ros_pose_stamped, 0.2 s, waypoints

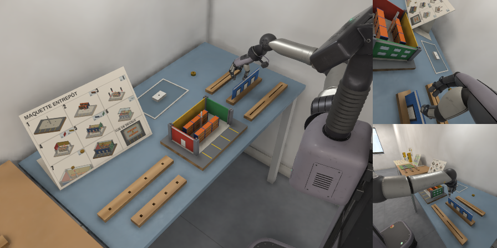R 453 -502 868, 1 2 -100, 97 24 1, 26, tips 13 20 105, 20 59 105, 6 58 105, -9 34 55. Base. Camera 117 744 1809, 31 -65 -69, -91 -42 -1
pose: {position: {x: 0.4527, y: -0.5019, z: 0.8685}, orientation: {x: -0.615, y: -0.789, z: -0.008, w: 0.002}}
gripper: {position: 0.0262}
thumb: {thumb_x: 0.0125, thumb_y: 0.0198, thumb_z: 0.1047}
index: {index_x: 0.0196, index_y: 0.0587, index_z: 0.1054}
middle: {middle_x: 0.0056, middle_y: 0.0584, middle_z: 0.1053}
ring: {ring_x: -0.0086, ring_y: 0.0337, ring_z: 0.0550}
base: {forward: 0.0000, left: 0.0000, turn_left: 0.000}

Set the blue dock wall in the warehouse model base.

pose: {position: {x: 0.4437, y: -0.5426, z: 0.8636}, orientation: {x: -0.719, y: -0.695, z: -0.005, w: 0.004}}
gripper: {position: 0.0257}
thumb: {thumb_x: 0.0126, thumb_y: 0.0190, thumb_z: 0.1047}
middle: {middle_x: 0.0055, middle_y: 0.0582, middle_z: 0.1053}
ring: {ring_x: -0.0086, ring_y: 0.0336, ring_z: 0.0548}
